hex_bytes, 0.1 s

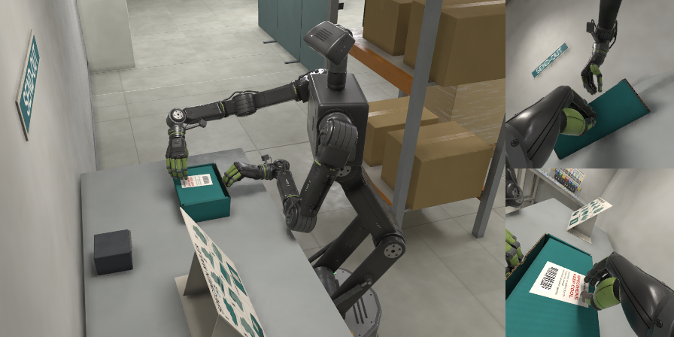R -266 1010 1585, 9 96 -26, 5 -26 -96, 16, tips 16 31 125, 21 62 126, 4 62 125, -13 62 122, -27 65 109. L -117 1065 1618, -79 57 -21, 55 82 18, 0, tips 15 -43 123, 21 -51 126, 4 -48 124, -13 -51 122, -28 -53 109. Base. Camera 1119, -1 53 85, 100 1 0

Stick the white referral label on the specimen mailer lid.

7F47F88268078077FAD44800800800800800800800800800800800800800800800800800800800800800FFF800800800800800800800800800800800800800800800800800800
